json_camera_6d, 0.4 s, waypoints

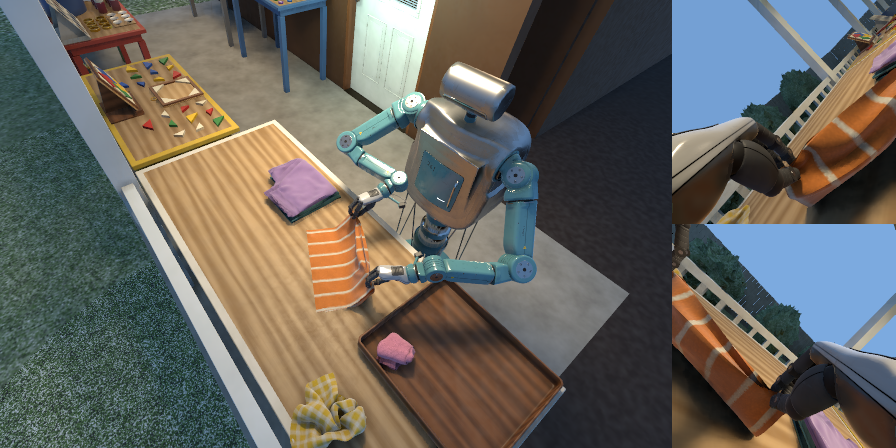R 77 -35 1410, -52 68 52, -77 -10 -63, 1, tips 15 37 124, 22 51 126, 5 55 124. L 123 207 1213, -55 55 63, 83 32 45, 1, tips 19 -38 123, 25 -53 125, 4 -54 124. Base. Camera 1970, 4 -64 -77
{"right": {"position": [0.077, -0.035, 1.410], "rotation": [0.381, 0.724, -0.575, -0.767, -0.100, -0.634], "gripper": 0.001, "thumb": [0.015, 0.037, 0.124], "index": [0.022, 0.051, 0.126], "middle": [0.005, 0.055, 0.124]}, "left": {"position": [0.123, 0.207, 1.213], "rotation": [-0.046, -0.774, 0.632, 0.834, 0.319, 0.450], "gripper": 0.001, "thumb": [0.019, -0.038, 0.123], "index": [0.025, -0.053, 0.125], "middle": [0.004, -0.054, 0.124]}, "base": [0.000, 0.000, 0.000]}

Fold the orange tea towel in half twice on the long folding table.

{"right": {"position": [0.089, -0.026, 1.425], "rotation": [0.352, 0.729, -0.587, -0.769, -0.133, -0.625], "gripper": 0.000, "thumb": [0.018, 0.063, 0.113], "index": [0.019, 0.033, 0.117], "middle": [0.005, 0.048, 0.121]}, "left": {"position": [0.136, 0.216, 1.226], "rotation": [-0.046, -0.770, 0.636, 0.821, 0.333, 0.463], "gripper": 0.000, "thumb": [0.019, -0.061, 0.113], "index": [0.020, -0.038, 0.118], "middle": [0.005, -0.047, 0.122]}, "base": [0.000, 0.000, 0.000]}
